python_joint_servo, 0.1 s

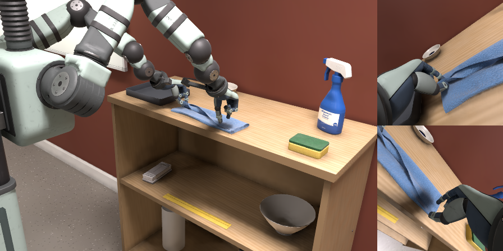R joints 145 -3 -39 119 -37 8 -13, 495 -344 928, 6 1 -100, 100 -6 6, 14, tips 12 21 105, 13 58 105, 5 37 62, -8 34 55. L joints 121 -11 55 89 47 22 21, 560 -121 904, 23 -30 -92, -97 -7 -22, 0, tips 13 -32 104, 14 -48 105, 6 -38 54, -8 -35 49. Torso joints 653. Camera -395 -964 1361, 70 60 -39, 65 -76 1
right.servo_j([2.539, -0.046, -0.682, 2.080, -0.645, 0.141, -0.219])
right.gripper.move(0.014)
right.move_thumb(0.012, 0.021, 0.105)
right.move_index(0.013, 0.058, 0.105)
right.move_middle(0.005, 0.037, 0.062)
right.move_ring(-0.008, 0.034, 0.055)
left.servo_j([2.106, -0.195, 0.960, 1.554, 0.818, 0.388, 0.362])
left.gripper.move(0.000)
left.move_thumb(0.013, -0.032, 0.104)
left.move_index(0.014, -0.048, 0.105)
left.move_middle(0.006, -0.038, 0.054)
left.move_ring(-0.008, -0.035, 0.049)
torso.move(0.653)

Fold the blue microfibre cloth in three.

right.move_thumb(0.012, 0.020, 0.105)
left.servo_j([2.108, -0.196, 0.962, 1.559, 0.823, 0.390, 0.368])
left.gripper.move(0.017)
left.move_thumb(0.013, -0.018, 0.105)
left.move_index(0.013, -0.060, 0.105)
left.move_middle(0.006, -0.037, 0.059)
left.move_ring(-0.008, -0.034, 0.055)
